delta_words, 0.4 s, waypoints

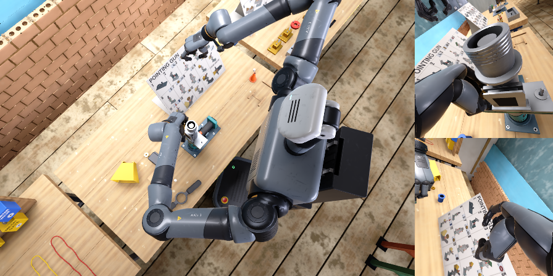R -54 968 664, -1 100 0, -100 -1 -6, 16, tips 17 24 108, 26 68 109, 6 44 75, -13 40 66. L -112 1121 395, 16 99 -5, -25 -1 -97, 16, tips 16 -31 123, 25 -65 124, 6 -63 124, -13 -41 63. Base. Camera 1302, 0 96 29, 100 0 0

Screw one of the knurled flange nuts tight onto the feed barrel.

R away 1 tipaway 0 close 1t500500500i500500500m500500500r500500499 L away 1 cw 36 close 15t501494499i500502499m500504499r500499495 B500500500
